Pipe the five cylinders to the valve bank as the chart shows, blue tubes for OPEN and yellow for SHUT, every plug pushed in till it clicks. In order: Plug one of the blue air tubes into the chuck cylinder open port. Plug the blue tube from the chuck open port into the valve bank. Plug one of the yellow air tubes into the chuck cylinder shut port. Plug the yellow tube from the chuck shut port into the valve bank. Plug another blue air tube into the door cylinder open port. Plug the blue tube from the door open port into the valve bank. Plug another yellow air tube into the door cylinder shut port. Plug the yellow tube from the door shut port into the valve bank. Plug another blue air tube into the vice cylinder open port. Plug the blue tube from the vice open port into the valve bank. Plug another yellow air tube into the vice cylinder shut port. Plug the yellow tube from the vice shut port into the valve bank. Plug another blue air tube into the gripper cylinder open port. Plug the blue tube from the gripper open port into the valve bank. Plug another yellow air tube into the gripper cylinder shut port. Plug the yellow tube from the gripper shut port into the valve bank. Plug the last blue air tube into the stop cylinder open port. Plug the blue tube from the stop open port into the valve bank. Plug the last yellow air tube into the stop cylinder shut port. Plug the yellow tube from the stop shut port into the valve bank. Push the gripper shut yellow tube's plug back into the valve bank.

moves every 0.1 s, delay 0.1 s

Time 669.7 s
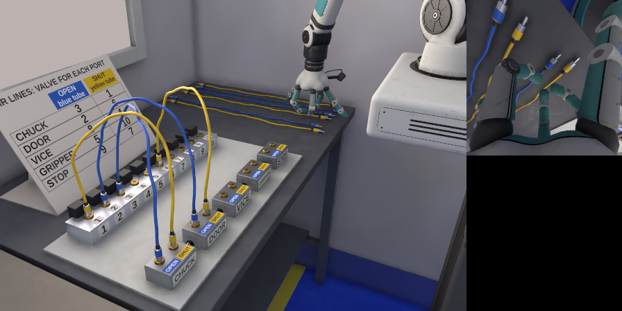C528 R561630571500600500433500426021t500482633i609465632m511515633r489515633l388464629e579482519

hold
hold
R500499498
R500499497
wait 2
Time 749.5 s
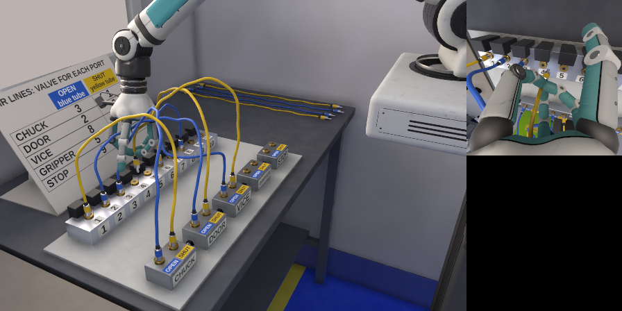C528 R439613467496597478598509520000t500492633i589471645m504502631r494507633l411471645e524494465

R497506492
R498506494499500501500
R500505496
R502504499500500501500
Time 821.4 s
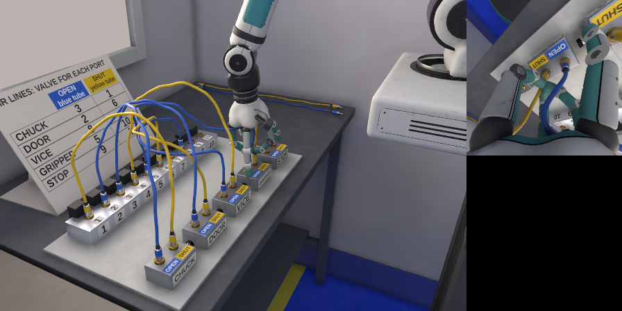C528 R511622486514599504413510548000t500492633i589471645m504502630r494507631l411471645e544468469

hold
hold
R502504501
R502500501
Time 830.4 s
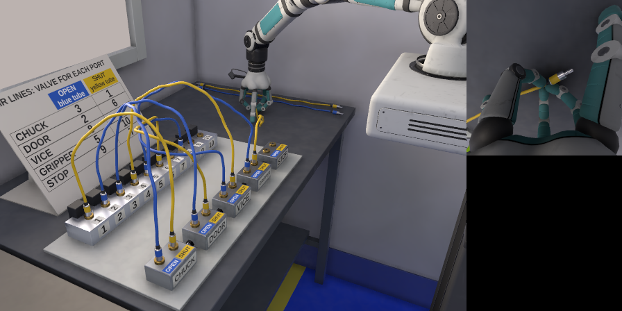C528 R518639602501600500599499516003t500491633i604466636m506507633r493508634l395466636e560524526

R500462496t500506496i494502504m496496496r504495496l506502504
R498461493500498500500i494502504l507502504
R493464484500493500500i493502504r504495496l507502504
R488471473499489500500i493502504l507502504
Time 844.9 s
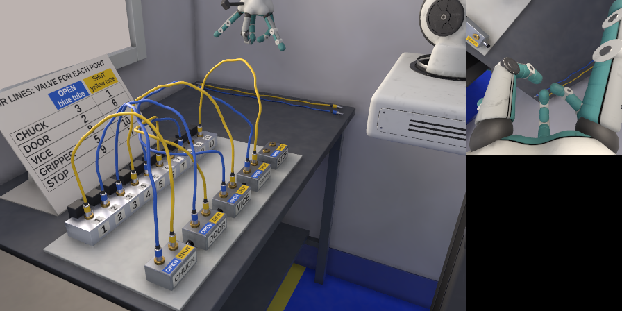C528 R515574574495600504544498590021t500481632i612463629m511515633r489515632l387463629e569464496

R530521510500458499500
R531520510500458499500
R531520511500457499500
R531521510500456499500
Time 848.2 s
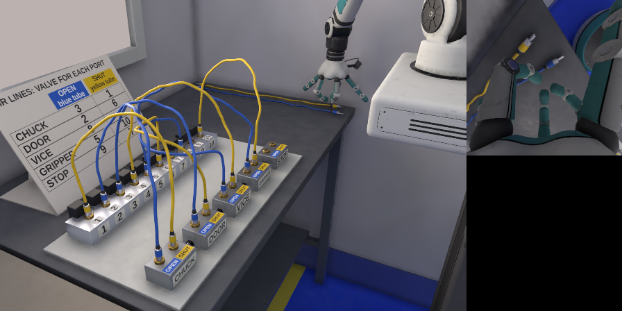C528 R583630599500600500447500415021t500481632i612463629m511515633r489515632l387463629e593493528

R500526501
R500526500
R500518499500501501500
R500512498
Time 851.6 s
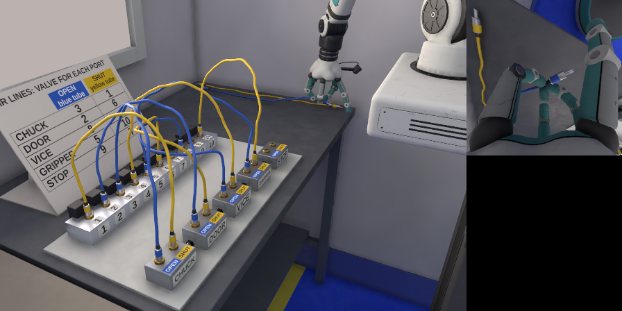C528 R569623576496600507414500450003t500491634i594470643m506508634r494508634l403469642e587478518

R475500457503525502500t500511491i497501501m493491492r507491491
R480500464503521501500t500512491i497501501m493491491r507490491l501500500
R484499471502517501500
R486499475502515501500l502501501
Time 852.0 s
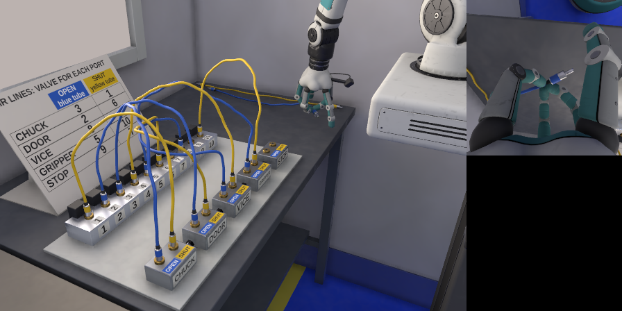C528 R559624559498599513402500482003t500491634i590471645m506508634r494508634l405469643e579471510

R486500475502514501500l503501501
R486500475502514500500l503501502
R487499476502514500500l503501501
R488500477502514500500t500511491m493491492r507491491l503501501
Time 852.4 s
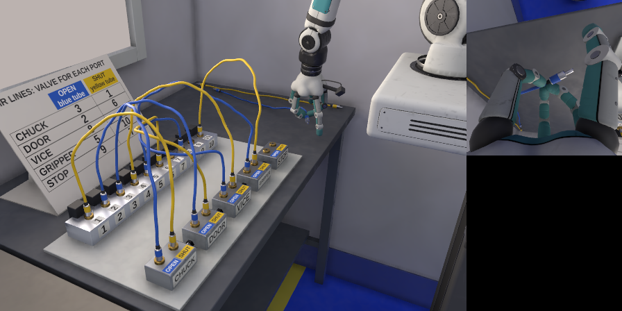C528 R553624549501599517400500504003t500491634i589471645m506508634r494508634l408470644e573468504

R488500477502514500500l502501501
R487500476502514500500r507490491l501500500
R484500472502517500500
R482500468502519499500
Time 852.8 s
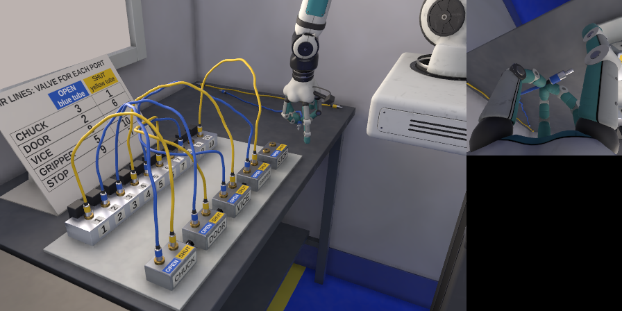C528 R547624538505598519403500525003t500491634i589471645m506507634r494508634l411471645e567467499

R482500468502519499500
R488500478502513500500
R496500491
R501500499500501500500
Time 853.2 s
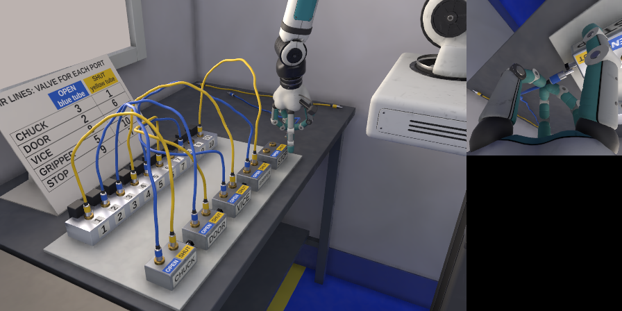C528 R540624527510597521411500546003t500491634i589471645m506507634r495508634l411471645e559467491

Rt500508494i499500500m495493494r505493494l501501501
Rt500506495m496495495r504494495
hold
Ri501500500
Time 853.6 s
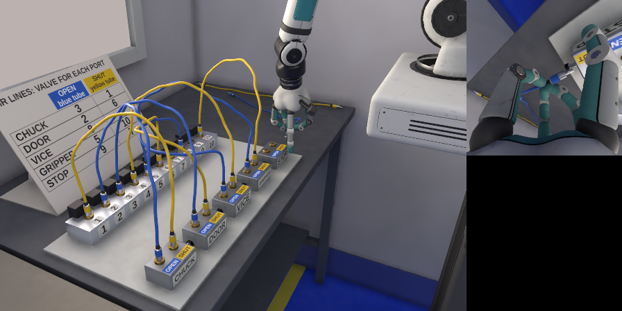C528 R540624527511597521411500546003t500491634i588472645m506507634r494508634l412471645e558467491

hold
Rl499500500
R502499501
hold
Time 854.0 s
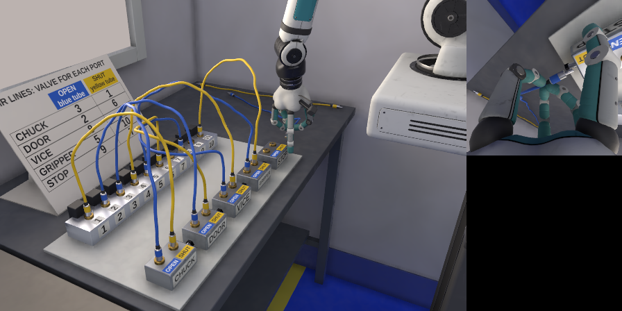C528 R540624527511597521411500546003t500491634i589471645m506508634r494508634l411471646e558467491

hold
hold
R501509500502499498500m496495496
R501518501504498497500t500506496i501499500r504495496l499499499
R501517501i502499499r503495496l498499498
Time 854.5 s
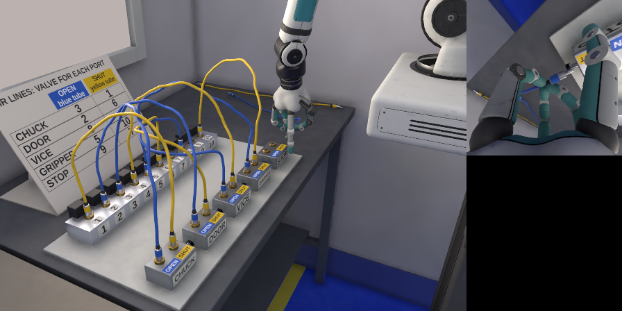C528 R541626528512597522411500546003t500491634i589471645m506508634r494508634l411471646e557468492

R500510499t500505496i503499498l496498498
R499504495i504499498m496496496l496499498
R497500492i504498498l496499498
R498497494i504499498l497499498
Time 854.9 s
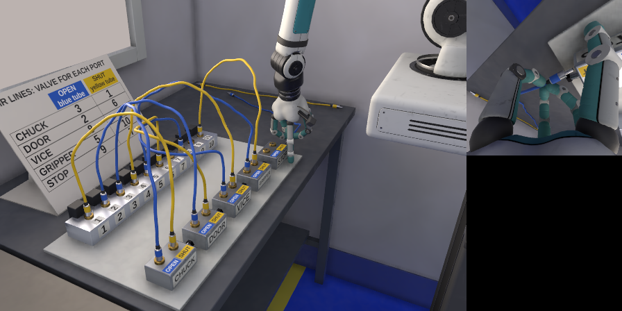C528 R540631527513596524410501544003t500491634i592470644m506508634r494508635l407470643e553473493

R498495497498500501500i503499498l497499498
R498492497496500502500t500506496i501500499m496495496l499499499
R497491497496500503500t500506495i498500501r504495495l502500501
R497490495495501503500t500507495i496501502m496494495r504494495l504501502
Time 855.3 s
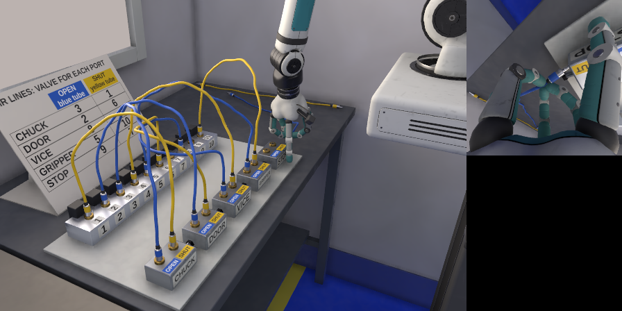C528 R539629526512597522411501545003t500491634i596469641m506508634r494508634l404469642e554471492

R495489494494501503500t500508494i495501503l505502503
R494489493493501504500m495494495r505494495
R494490491493501504500i497501502l503501502
R494492489493500504500
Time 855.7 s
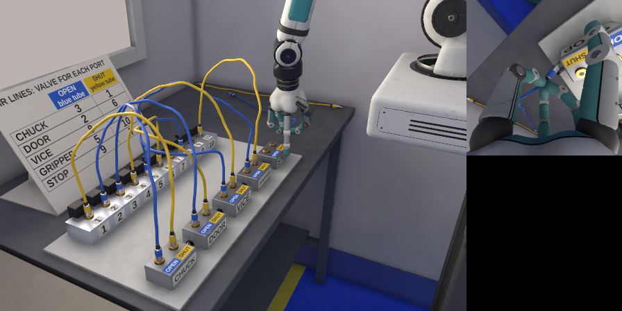C528 R537625523507599513411500546003t500491635i591470644m506507634r494507634l409470644e558467491

R494494489493500504500r505494495
R494496489493501504500
R495497489494501504500
R497498492496501503500r505493494
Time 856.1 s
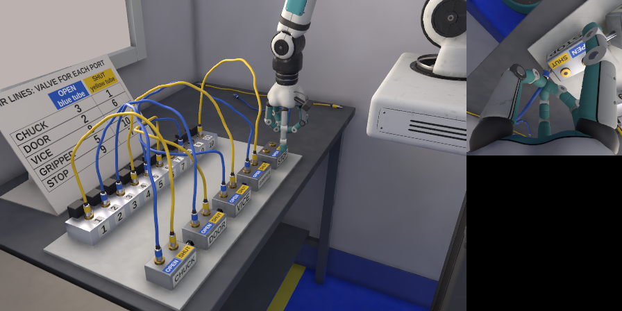C528 R534622518502600503411500546001t500491634i590471645m505504633r494508634l410471645e560465490

R499499497498500501500l501500500
hold
hold
hold
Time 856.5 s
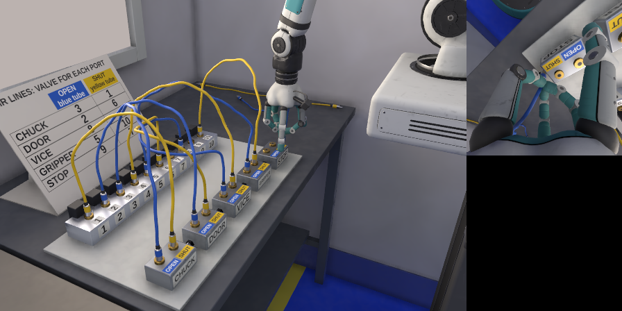C528 R533622516500600500412500547000t500492634i590471645m504503632r494508634l411471645e560465490

R502498500t500511491i502500499m495495494r507490491l497499498
R504490503t500516485i503499498m492491489r510486486l496499498
R505480506500499500500t500517483i501500499m491490488r511485484l498500499
R505470506500496500500i499500500
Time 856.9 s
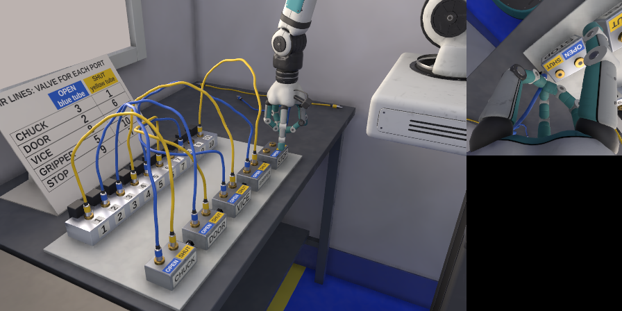C528 R533621517500600500412500547000t500492634i591470644m504503631r494508634l409470644e562464490

R505463504500492500500t500517484r511485485l502501501
R505453502500488500500
R504445501500486500500i499501501
R503441500500485500500
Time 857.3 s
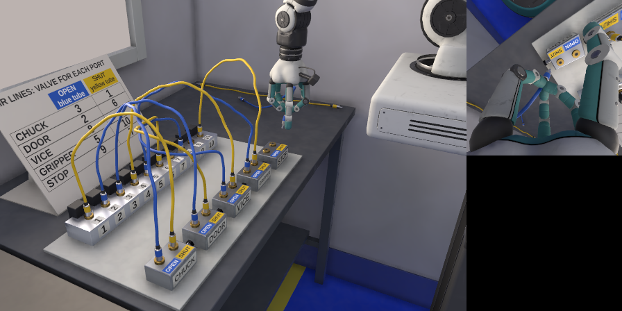C528 R535604519499600500407500536000t500492634i590470644m504503631r494508634l410471644e572454481

R503440499500484500500
R503440500500483499500
R503441502500484499500
R502443503500485500500
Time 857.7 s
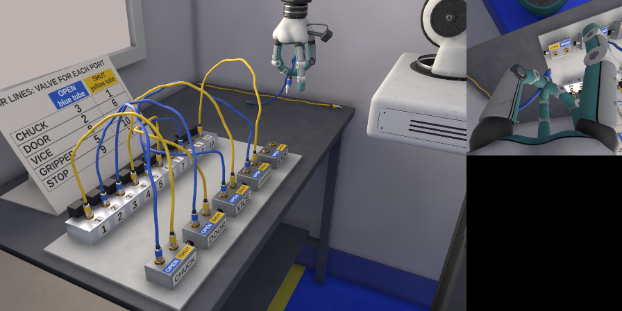C528 R536578519499600500401499512000t500493634i590471645m504503631r494508634l410471645e587445466

R502448503500486500500
R502467502501488499500
R500491502502491498500
R499520501504495498500
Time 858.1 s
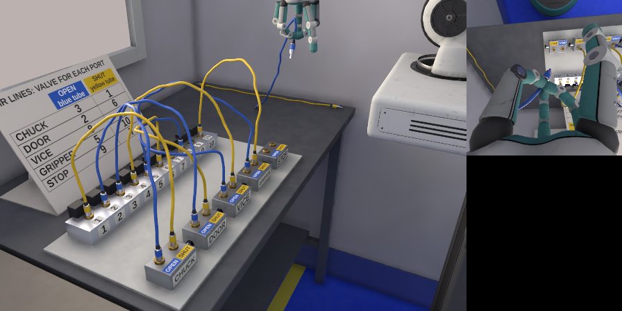C528 R537557520499600501400500491000t500493634i589471645m504503631r494508634l410471645e597442456

R499542500506498498500
R499554499506500498500
R498558499507501498500
R498559499507501498500
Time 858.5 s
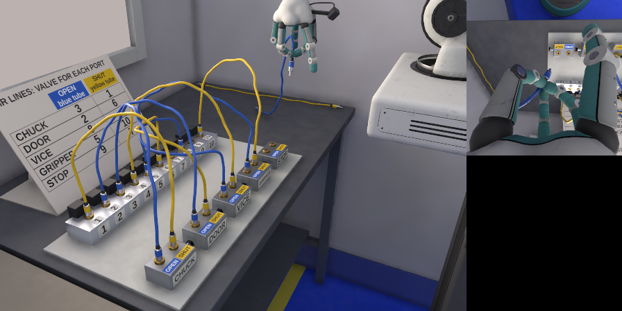C528 R536572520503600508401504487000t500493634i589471645m504503631r494508634l410471645e590444461

R497557496507500499500
R492549490506500499500
R485540482505500500500
R477528473503500500500
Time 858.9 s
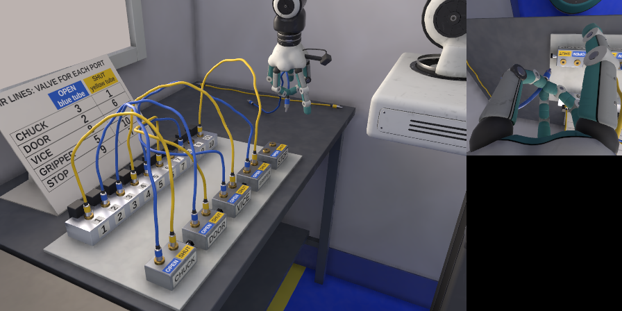C528 R534597518506598518401508488000t500493634i589471645m504503631r494508634l410471645e574450472

R472518468
R475514471
R482514478
R490516487
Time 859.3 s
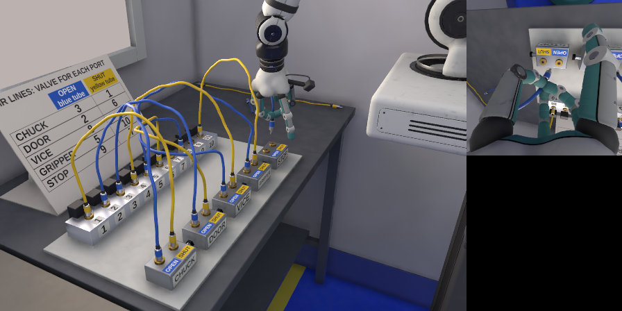C528 R523607506507598521401509488000t500493634i589471645m504503631r494508634l410471645e561456471

R497516495500500501500
R501511499
hold
R501500501
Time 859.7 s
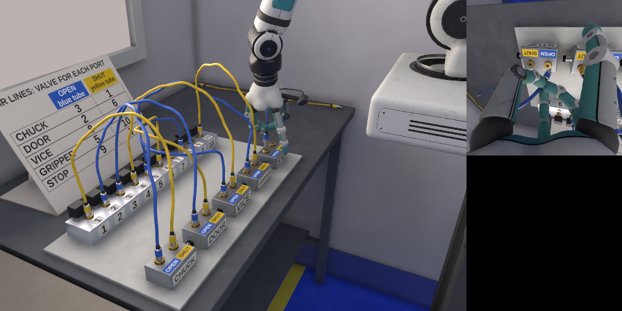C528 R520614502506598521401509488000t500493634i589471645m504503631r494508634l410471645e555460471

hold
hold
hold
hold
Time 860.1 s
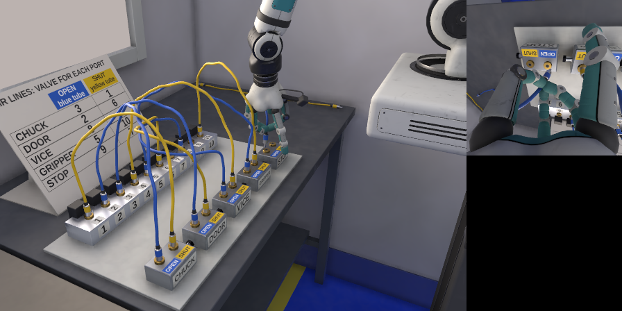C528 R520614503506598521401509488000t500493634i589471645m504503631r494508634l410471645e555460472

hold
hold
hold
R503503500505500497500
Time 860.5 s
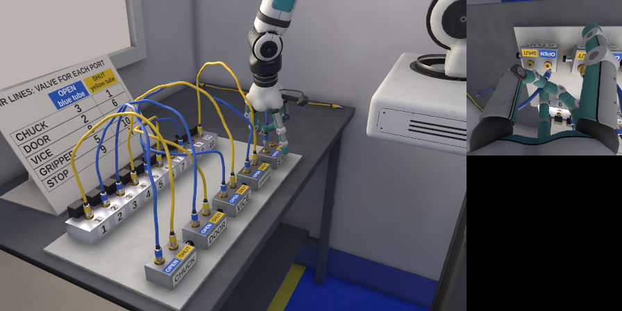C528 R520614503506598521401509488000t500493634i589471645m504503631r494508634l410471645e555460472

R504506500510500494500
R502506500
R500504502503500499500
R500504503
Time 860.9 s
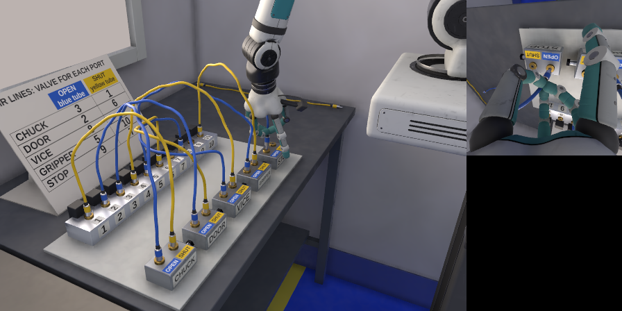C528 R520616503511595529402515489000t500493634i589471645m504503631r494508634l410471645e550463470

R501504501
R502505500
R502505499
R502504500
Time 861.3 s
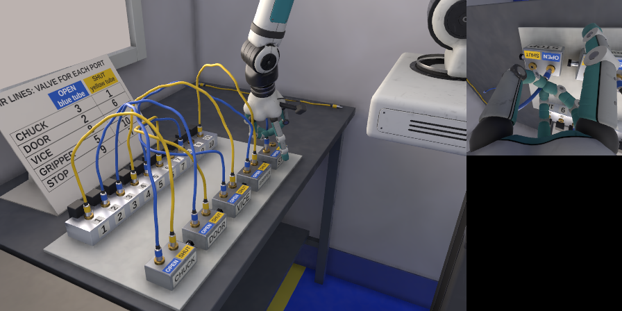C528 R520618503511595530402515489000t500493634i589471645m504503631r494508634l410471645e549464470

hold
hold
hold
R502504500
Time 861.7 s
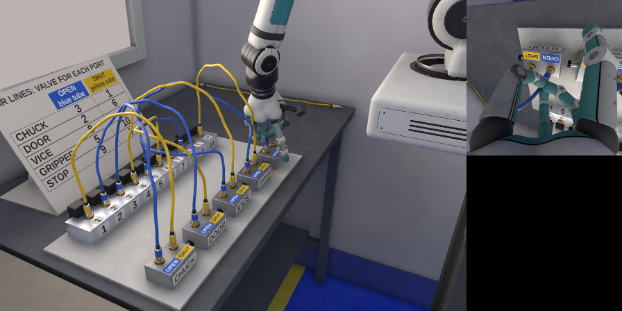C528 R520619503511595530402515489000t500493634i589471645m504503631r494508634l410471645e548465471

R502507500
R502509500
R502510500
R502511500
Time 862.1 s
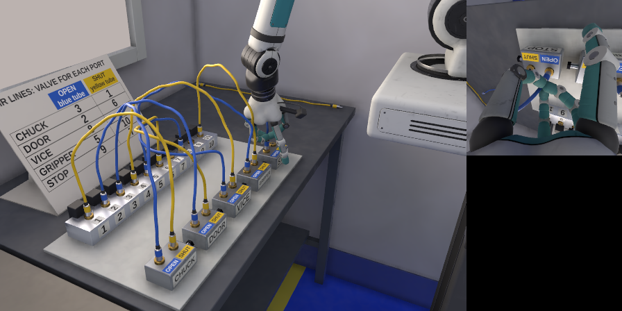C528 R520621503511595530402515489000t500492633i589471645m504503631r494508634l410471645e547466471

R502509500
R502508500
R502508500
hold
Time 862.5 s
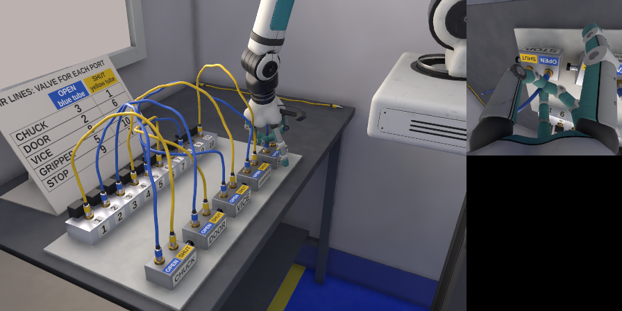C528 R520622503511595531402515489000t500492633i589471645m504503630r494507633l410471645e546467471

hold
R502503501
R502499501
R502497501
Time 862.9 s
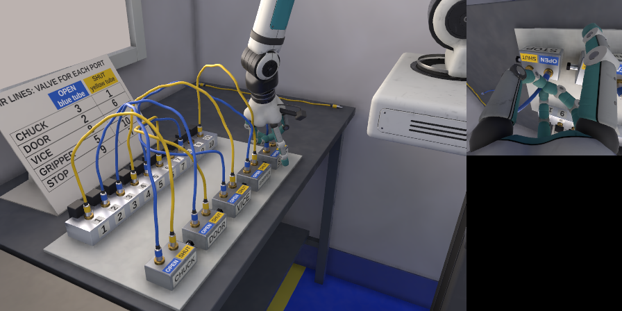C528 R520621503511595530402515489000t500492633i589471645m504502630r494507633l410471645e546467471

R501496501
R501497501
hold
hold
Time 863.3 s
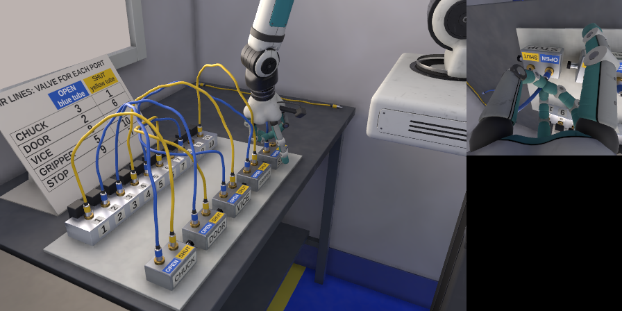C528 R520620503511595530402515489000t500493633i589471645m504503631r494507634l410471645e547466471

hold
Rm492491489
R501498500t500510489i506498497m496496493r507491489l494498497
Rt500496496i513495492m503507500r499502497l487496492
Rt500487499i516494490m508514502r493510500l481494487
Rt500485500i518494487m509514503r494510499l486495491
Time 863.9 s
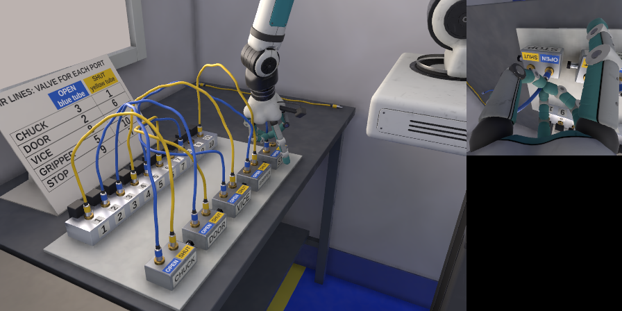C528 R520620503511595530402515489003t500490631i598468641m505505629r493509633l402468640e547466471

R502498500r495508500l491497493
Rt500496501l494498495
Rr499501500
Rl497499498
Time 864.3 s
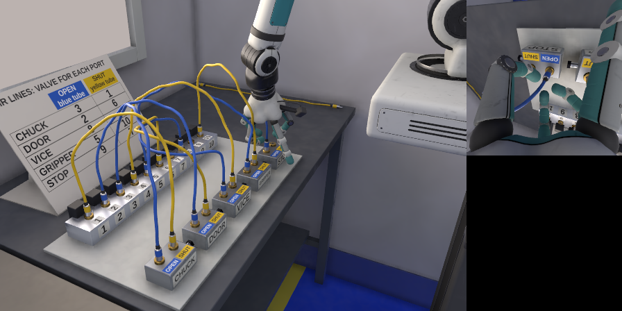C528 R520620503511595530402515489028t500477633i612464630m513517633r487518632l391465633e548465471

R501498500l496499496
R501495501499500501500l498499497
R503490504494500502500
R505487508490499503500
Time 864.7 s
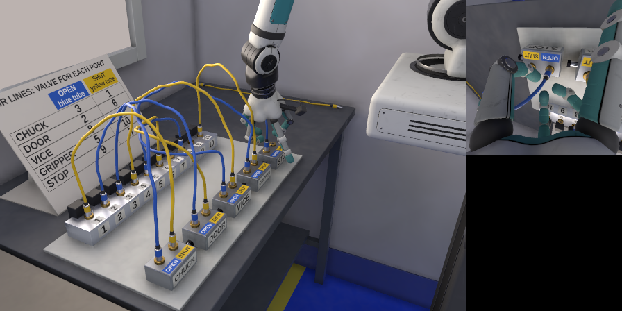C528 R520618503511595528402514489028t500477633i612463630m513517633r487518632l388464630e548465471

R506487511489499505500l499500500
R505489512488499505500l500500501
R505490512488499505500l500500501
R505491512488499505500
